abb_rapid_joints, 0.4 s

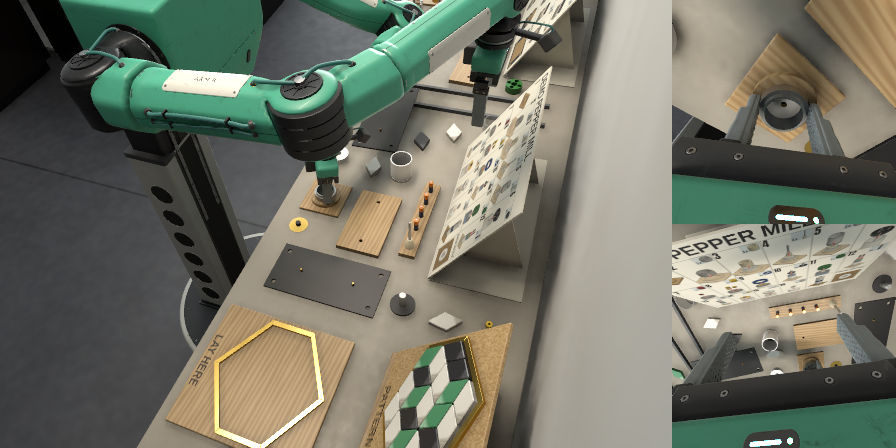R joints 97 7 -88 69 -84 95 -117, 657 43 329, 0 0 -100, 0 -100 0, 110. L joints 57 21 -96 121 58 -87 131, 323 -3 32, -8 -5 -100, 50 -86 0, 50. Torso joints 774. Base. Camera 764 -790 975, -31 57 -77, 92 37 -10
T_ROB_R: MoveAbsJ [97.4,6.5,-88.3,69.1,-84.2,95.0,-117.0], vmax, fine, tool0;
T_ROB_R: g_MoveTo 110.0;
T_ROB_L: MoveAbsJ [57.4,20.7,-96.1,120.5,58.3,-87.4,131.3], vmax, fine, tool0;
T_ROB_L: g_MoveTo 49.9;
Set_torso [774.0];
Set_base [0.0,0.0,0.0];

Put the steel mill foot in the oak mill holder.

T_ROB_L: MoveAbsJ [57.3,20.9,-96.0,120.2,58.9,-87.2,130.4], vmax, fine, tool0;
T_ROB_L: g_MoveTo 60.9;
